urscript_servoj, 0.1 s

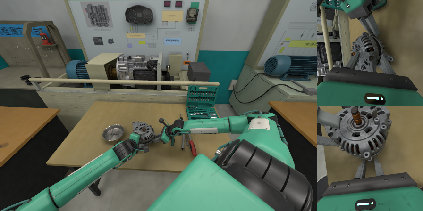R joints 2 71 -34 110 -121 28 1, 508 -388 52, 56 35 -75, 52 -85 0, 26. L joints 58 -1 -92 83 -153 37 -51, 534 -291 108, 37 -72 -59, -27 52 -81, 66. Torso joints 681. Camera 119 -61 735, 59 -52 -62, -67 -75 0
servoj([0.0303, 1.2443, -0.5885, 1.9268, -2.1194, 0.4887, 0.0205]) # right
rq_move(195) # right
servoj([1.0073, -0.0093, -1.6048, 1.4413, -2.6641, 0.6409, -0.8896]) # left
rq_move(103) # left
set_torso([0.681])

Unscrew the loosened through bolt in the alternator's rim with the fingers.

servoj([0.0345, 1.2413, -0.5902, 1.9244, -2.1157, 0.4915, 0.0169]) # right
rq_move(255) # right
